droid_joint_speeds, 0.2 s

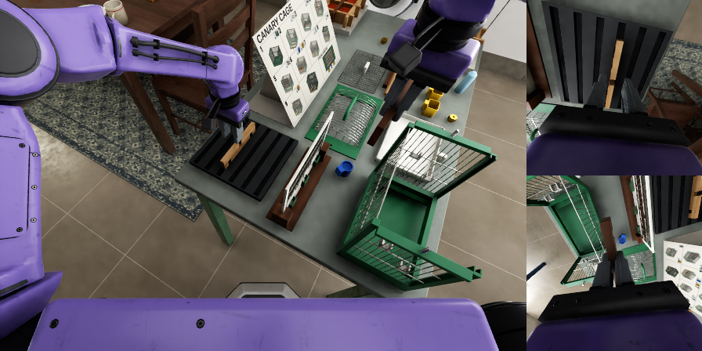R joints 155 49 47 112 -16 -107 118, 420 -220 329, -1 0 -100, 60 80 0, 11. L joints 124 5 33 83 -21 -63 27, 550 85 104, -1 0 -100, 51 86 0, 30. Torso joints 713. Base. Head 0 60. Camera 117 0 632, 50 0 -87, 0 -100 0

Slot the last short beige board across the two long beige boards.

[0.00, 0.00, 0.00, 0.00, 0.00, 0.00, 0.00, 1.00, -0.06, -0.03, -0.02, -0.02, -0.03, 0.06, -0.02, 0.68, 0.000, 0.000, 0.000, 0.00, 0.00, 0.00]
